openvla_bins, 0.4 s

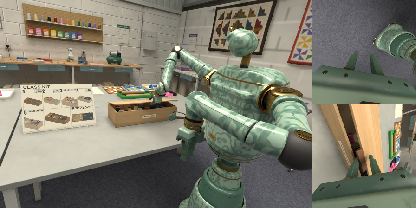R -38 -20 1289, -43 42 80, -27 -90 34, 30. L 119 196 658, -11 94 31, 71 -15 69, 36. Base. Camera 1368, 10 -95 -31

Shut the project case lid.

128 146 131 132 128 131 69 128 128 128 128 128 128 83 128 128 128
